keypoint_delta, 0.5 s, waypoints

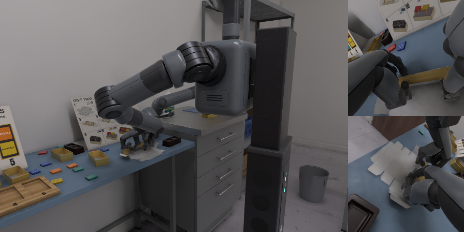R -131 414 1215, 5 100 6, -60 8 -80, 0, tips 35 77 94, 30 110 121, 6 41 64, -13 37 60. L -228 416 1110, -4 100 3, 98 5 -20, 0, tips 18 -38 106, 25 -57 108, 6 -43 73, -13 -41 65. Base. Camera 1229, 0 21 98, 100 2 0

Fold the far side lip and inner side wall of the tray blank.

R500505499503500503503501503t500500500i500496501m500500500r500500500 L499501500501500500501500500t501490497i500510495m500500494r500500494 B500500500
